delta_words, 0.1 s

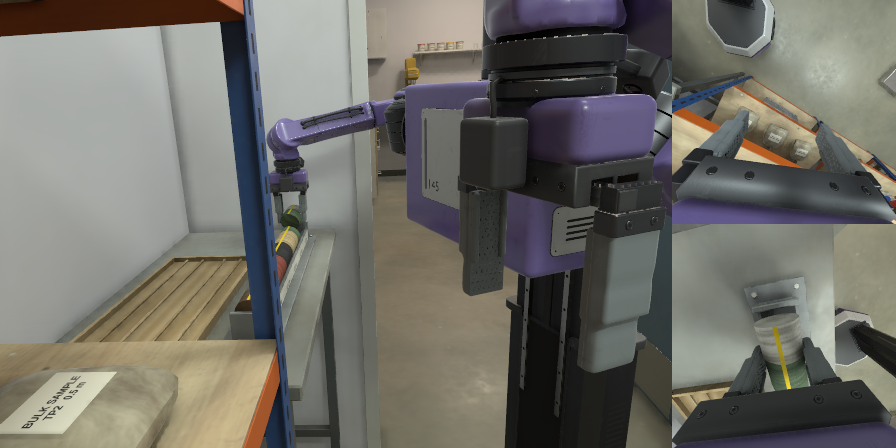R -132 318 1221, 1 100 0, 100 -1 -7, 51. L 115 133 271, 0 100 0, 33 0 -94, 94. Base. Camera 403, -1 27 96, 100 5 0

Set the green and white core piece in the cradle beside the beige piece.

R right 1 down 6 tipaway 0 close 10 L right 0 B500500500
